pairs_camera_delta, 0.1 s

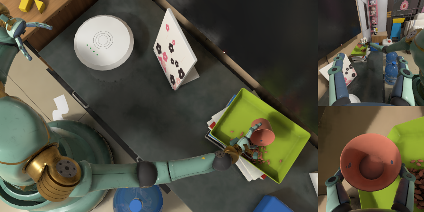R 342 94 1027, 82 -48 31, 25 79 57, 67, tips 0 -39 97, 0 39 97. L -324 -172 818, 84 54 -5, -54 84 -3, 83, tips 0 50 96, 0 -49 97. Camera 1608, 0 -22 -98

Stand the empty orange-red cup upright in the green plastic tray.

R: position x=-6 y=-12 z=+3 rotation rx=-9.0 ry=+0.0 rz=-2.1 grip=-15 thumb thumb_x=+0 thumb_y=+20 thumb_z=-1 index index_x=+0 index_y=-33 index_z=-5 | L: position x=+0 y=+0 z=+0 rotation rx=+0.0 ry=+0.1 rz=+0.0
